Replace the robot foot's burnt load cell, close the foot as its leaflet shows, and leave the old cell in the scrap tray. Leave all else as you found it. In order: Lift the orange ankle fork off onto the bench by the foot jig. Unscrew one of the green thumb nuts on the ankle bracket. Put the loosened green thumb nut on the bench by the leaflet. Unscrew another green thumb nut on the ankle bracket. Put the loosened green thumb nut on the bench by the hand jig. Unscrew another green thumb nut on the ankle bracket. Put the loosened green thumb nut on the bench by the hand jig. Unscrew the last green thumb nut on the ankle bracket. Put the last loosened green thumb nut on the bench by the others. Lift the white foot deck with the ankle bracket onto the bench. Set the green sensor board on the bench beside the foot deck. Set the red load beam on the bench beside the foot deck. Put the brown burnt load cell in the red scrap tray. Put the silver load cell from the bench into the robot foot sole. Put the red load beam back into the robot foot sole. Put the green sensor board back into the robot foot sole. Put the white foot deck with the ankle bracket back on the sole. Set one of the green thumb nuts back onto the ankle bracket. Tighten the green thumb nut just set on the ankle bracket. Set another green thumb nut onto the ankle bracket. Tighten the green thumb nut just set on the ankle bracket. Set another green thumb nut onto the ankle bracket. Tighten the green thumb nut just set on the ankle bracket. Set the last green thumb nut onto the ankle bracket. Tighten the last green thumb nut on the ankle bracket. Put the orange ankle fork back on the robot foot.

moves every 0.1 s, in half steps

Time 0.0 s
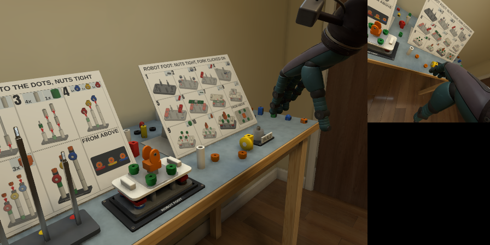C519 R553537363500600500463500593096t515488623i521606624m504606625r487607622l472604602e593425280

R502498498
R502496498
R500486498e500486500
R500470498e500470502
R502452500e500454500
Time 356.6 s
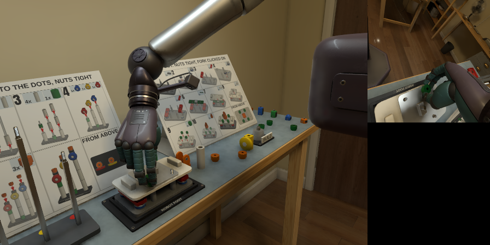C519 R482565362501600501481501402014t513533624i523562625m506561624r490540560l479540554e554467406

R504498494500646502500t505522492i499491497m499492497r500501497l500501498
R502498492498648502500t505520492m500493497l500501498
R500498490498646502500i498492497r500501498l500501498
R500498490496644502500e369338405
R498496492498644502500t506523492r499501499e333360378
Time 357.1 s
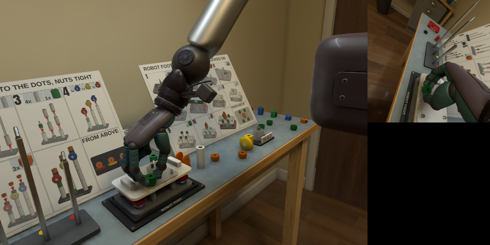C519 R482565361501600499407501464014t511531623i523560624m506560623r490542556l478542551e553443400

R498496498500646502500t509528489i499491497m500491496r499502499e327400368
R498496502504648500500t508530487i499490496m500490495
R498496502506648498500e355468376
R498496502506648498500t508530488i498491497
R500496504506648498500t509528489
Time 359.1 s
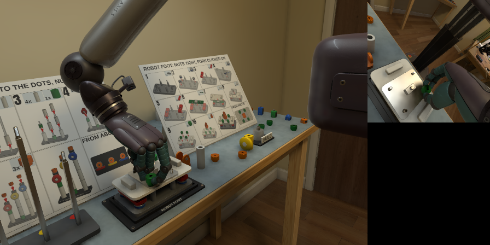C519 R481565362500600501590500455013t511533623i524560625m506561624r490543556l478542551e515451382

Rt505523492i498489496m500490496
Rt505515496i499494498m500494498l500501499
Rt505512497i499495499m500495498
R502498500t504511497m499496498
Rt502509498i499496499
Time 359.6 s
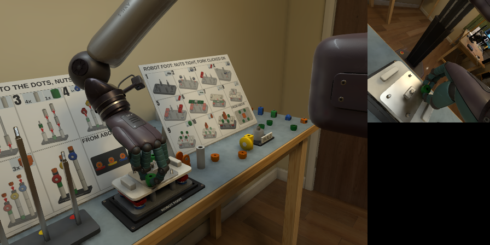C519 R481565362500600500584500446015t512532624i524561625m506561624r490543556l478543550e519453386

R502498500500498500500t501505499i499498499m500498499
R502496500500494500500t499500500i500500499m501500500
R502492500500476500500t500498500i500502500m501503501
R502488500500450500500t500496500i500504500m500504500
R502488500502418502500t501493500i500506500m500507500r500498502l500499501
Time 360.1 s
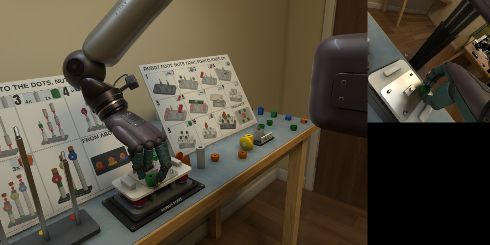C519 R481564362500600500592500460021t512529624i524565625m507564625r490543556l478543550e518453385

R502490500502388500500t502495500i500506500r500499504l501498505
R502494500500366500500i500503500m500503500r500499504l501497506
R502496500500354500500t502500500r500499506l501497505
R502498500500350500500l501499504
R502498500502348500500r500500503l501500504
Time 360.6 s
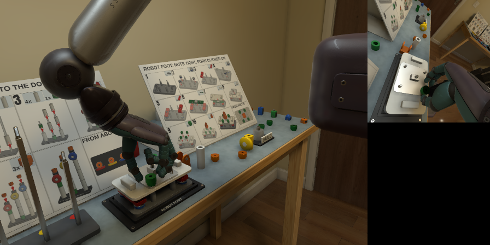C519 R481563362500600499586501551029t514525624i524569625m507569625r490541563l479539557e511447375

R502498498502348500500r500500502l501500502
R502496498502348500500r500500502l500500502
R502496498502348500500
R502496498502348500500
R504498496500348500500r500499501e534452504
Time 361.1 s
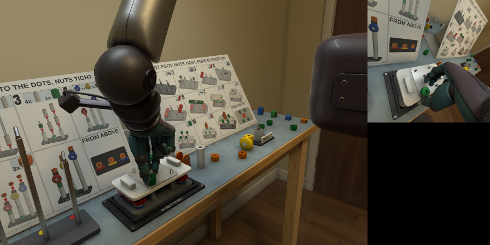C519 R481563363500600500498500600029t515525624i524568625m507569625r490541565l478539560e512436369

R506498496500348500500
R508498494500348500500e562468543
R508500494498348500500e579476561
R508500494498348500500e597488579
R508498496498348500500e617500593
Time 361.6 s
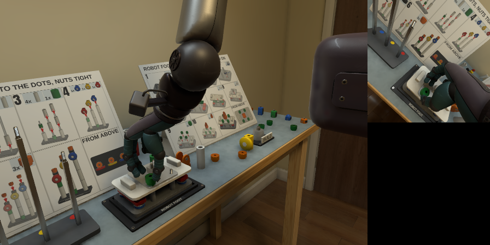C519 R480563362500600500412500547029t515525624i524568625m507568625r490540566l478539560e524430377

R510498496500348500500e637522608
R512500500500348502500
R512500504500350502500
R512500512502352502500
R508498518502354502500e631670595
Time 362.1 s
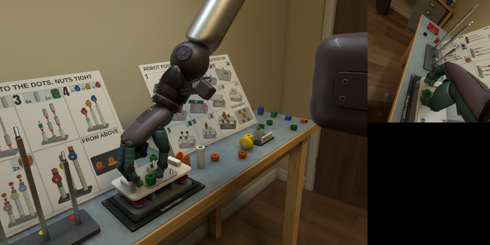C519 R481563359501600500416501446029t515525624i524568625m507568625r490540566l478539560e552442399

R506496520502354502500e571662563
R504496516498352502500e500634530
R502500508498350500500e442602505
R502504502496356498500e410574489
R500506500496370498500
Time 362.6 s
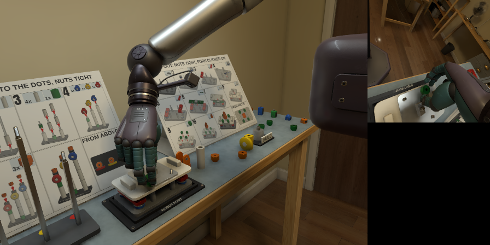C519 R482564362499600501502501400028t515525624i524568625m507568625r490540566l478539560e554467406

R500506500498400498500
R500504500498440498500
hold
hold
hold
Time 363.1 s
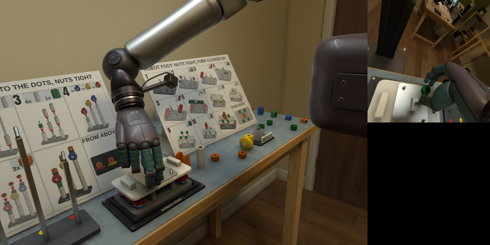C519 R481564362500600500536500407028t515525624i524568625m507568625r490540566l478539560e543470403

hold
Rt500505500i500496500m500495500
Ri500490500m500491500
Rm500496500
Rt500504500i500496500m500496500
Rt500505499
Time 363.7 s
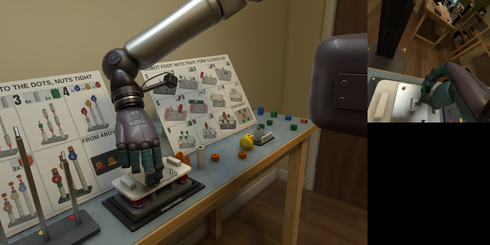C519 R481564362500600500536500407017t515529625i524561625m507562625r490540566l478539560e543470403

Rt502516495i498494498m499493498r500500498l501500498
Rt503526490i497488496m499489495r500500497
Rt502520493i498490497m499491496l501500497
R504498498500502500500t502520493i498488496m500490496r500500497l501500497
R502498498500520500500r500500497
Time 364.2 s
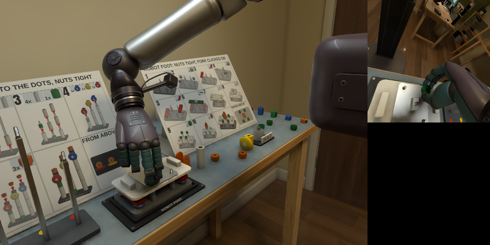C519 R481564362500600500536500407014t515532624i524561625m506560625r490540562l479539556e543470403

R502498498500544500500l501500498
R504498498500580500500r500500497l500500498e568490521
R504498500500608500500
R502498500500628502500i498489496r500501497l500500498
R502498500500636502500t503524491i498488496m499489495l500501498
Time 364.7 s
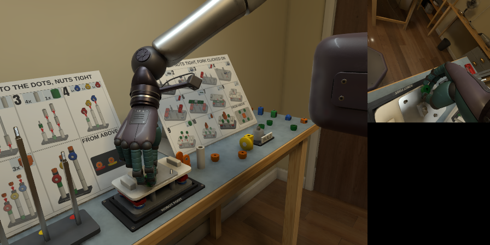C519 R481564362500600500474501403014t515532624i524561625m507560625r490540558l479539553e556467406

R502498498500638502500t503526489i498487495m499488494r500501498
R502498498500640500500t503529487i498485494m499486493r500501498
R502498496498640500500t503529488l500501499
R502498496498640502500t504529488r500501499
R502496498500640502500i497488496r500502499l500501499e339368380
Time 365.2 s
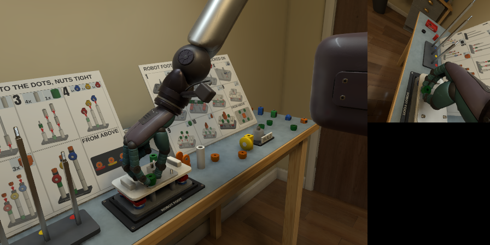C519 R481565361501600498406500467012t511531624i525557624m506560625r490542556l478541552e553443399

R500496500502640502500
R500496504504640500500t509528489i497491497m499487494l500501499
R502496504506638498500t510527490
R504496504506622498500t509525491i498492497m500489495e391488403
R504498502506604498500t508524491
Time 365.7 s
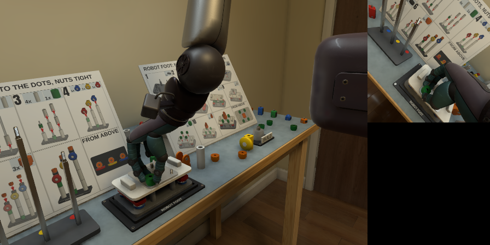C519 R481564362500600499417500555013t514531624i524559625m505560625r490543556l478542551e524430377

R504498500504590498500t506523492m501491496
R504498500502584498500t504522492
R502498498502580500500
R502498498500580500500
R502498498500580500500t504523492i497490496e472516478
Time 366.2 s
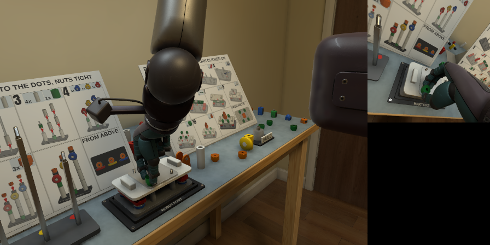C519 R481564362499600500461500592013t515531624i524559625m506560625r490543556l478542551e513432368

R502498498500580500500
R502498498500580498500
R502498498500580498500t505524491i498489496m499489495
R502498498500580500500t506525491
R502498498500582500500
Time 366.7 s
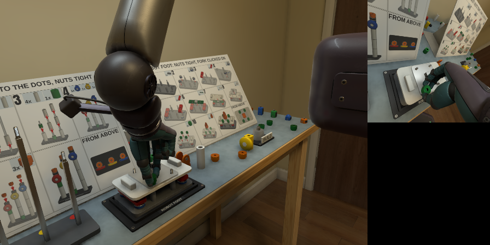C519 R481564362500600501516499599013t512532624i524559625m506560625r490543556l478542551e509436366

R504498498498580500500t508525490
R504498498498580500500
R504498498498580500500
R504496498500578500500
R504498498500564500500t511524491m499487494
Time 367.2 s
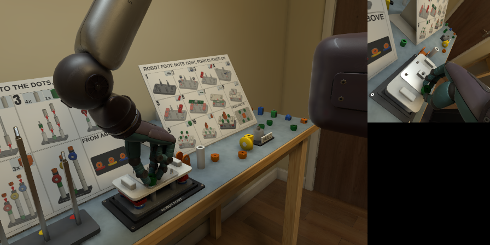C519 R481564362500600500565500576013t510532623i524559625m506561625r490543556l478542551e508441368

R502496500500548500500
R502498500498536500500t513523492
R500496502498530500500i497488495m500490495
R502498502500528500500
R502498502500528500500t514522492
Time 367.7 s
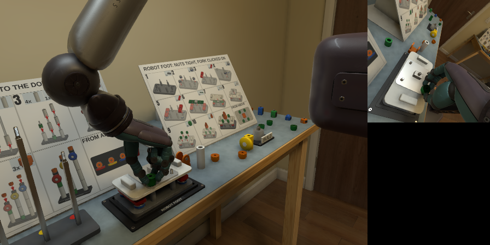C519 R481564362500600500582500558012t510533623i525559625m505559625r490543556l478542551e508444370

R502498500500528500500
R502498500500528500500t515522492
R504498500500528500500
R504498500500528500500t509524490i496487495m500488494
R502498500500500500500
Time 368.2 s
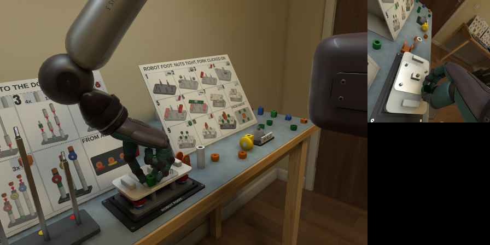C519 R481564362500600500591499542012t515532624i524559625m505560625r490543556l478542551e508446372

hold
hold
hold
hold
R504498500500518500500t508526489i497486494m501487493
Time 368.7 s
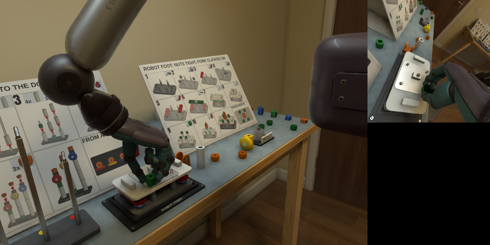C519 R481564362501600500588499547012t516533624i524560625m505560625r490543556l478542551e508446371

R504498500500534500500i497485494m501486493
R504498500500548502500t507527489
R504498500500548502500t508527489
R504498498500536500500
Rt510525490i497486495
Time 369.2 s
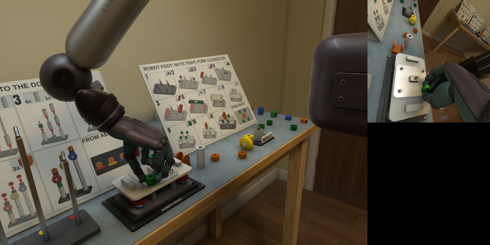C519 R481564362501600500598499522013t513533624i524559625m506561625r490543556l478542551e509448374

Ri497487495m499486494
Rt511524491i497488495
Rt511523491m499487494
Rt511522492i496489495
R502498500500500500500t511521492m500488494
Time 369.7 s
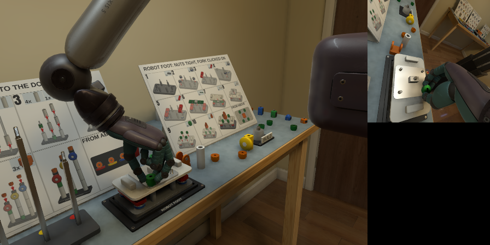C519 R481564362501600500598499520013t513532624i524559625m505561625r490543556l478542551e509448374

hold
hold
hold
R502498500500500500500
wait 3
Rt509515495i498492497m500491496
R504498498500504502500t503504499i499498499m500497499
Rt500499500i500501500m500501500
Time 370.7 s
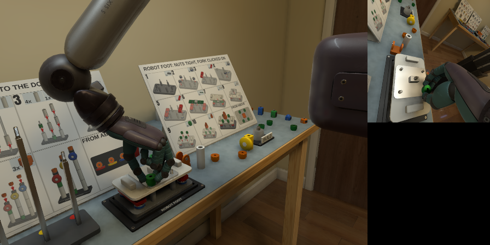C519 R481564362501600500598499521014t513532624i524559625m505562625r490543556l478542551e509448374

R504496496t500497500i500503500m500503500
Rt501495500i500506500m500505500
R502498498t502494500i500508500m500507500r500499502l500499501
Ri499507500m501504500r500498506l501498505
Rt501498500i500504500r500498505l501498504
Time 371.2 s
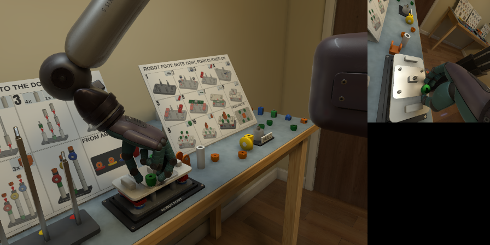C519 R481564362500600500598500519028t514525624i524568625m506568625r490542558l478541552e509448374

R504496500r500498507l501498506
R504482500i500499500
R506470502500498500500r500499504l500500504
R514466514500486500500l500500502
R530470534500470500500
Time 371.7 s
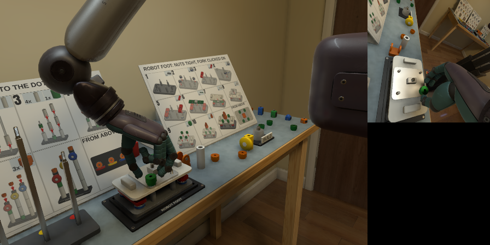C519 R482561362501600500598499521029t514525624i524568625m506568625r490540565l479539559e511445374

R553474565500452500500r500500501
R577480591500440500500
R595484611500432500500
R603488623500430500500
R609492629502428500500
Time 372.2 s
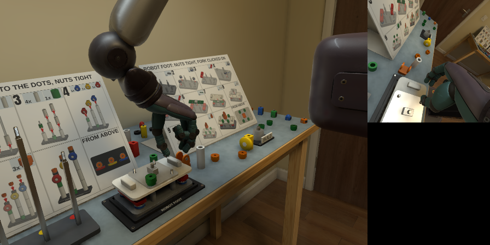C519 R496557380500600500582500557029t514525624i524568625m506568625r490540566l479539559e523434379

R611494631502430500500
R611496629500430500500
R611498631500432500500
R611500631500432500500
R611502631502434500500
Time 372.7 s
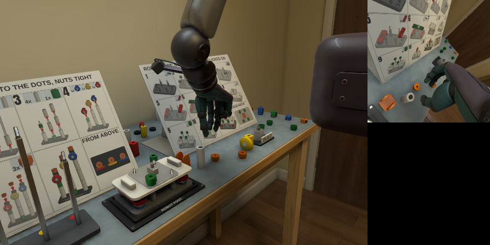C519 R518557407500600500545500589029t514525624i524568625m506568625r490540566l479539559e541424384

R611504629502434500500e608486531
R611508629500434500500e620498535
R611510629500432500500e636508540
R611512631500432500500e652522540
R613514629502432500500
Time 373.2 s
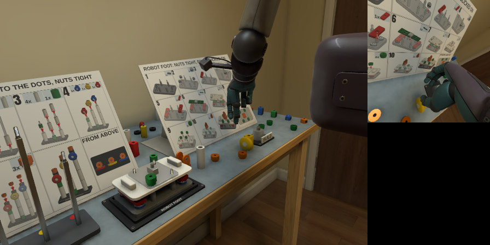C519 R539559433500600499500501600029t515525624i524568625m506568625r490540566l479539559e565423391

R613518631502432500500
R613524631502430502500
R611530629502428500500
R607538621502430500500
R595546607502436500500
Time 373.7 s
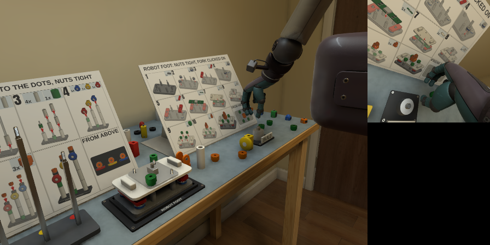C519 R560564458501600499452501588029t514525624i524568625m506568625r490540566l479539559e603439395

R573552577502450502500
R547552549502466502500
R524538522502480502500
hold
hold
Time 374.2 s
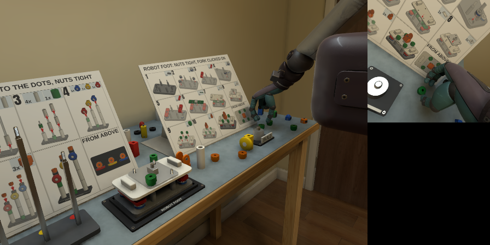C519 R570573469500600499432501573029t514525624i524568625m506568625r490540566l479539559e620461393

hold
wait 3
R498496498
hold
hold
R498498496
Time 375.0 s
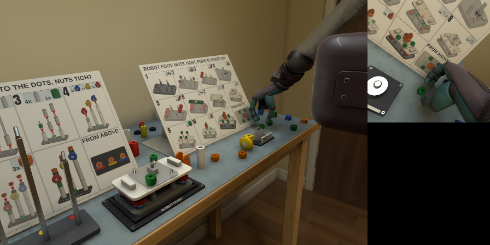C519 R569573469500600500431500573029t514525624i524568625m506568625r490540566l479539559e620462393

hold
hold
hold
R498512498
R498524498502502500500
R498532496
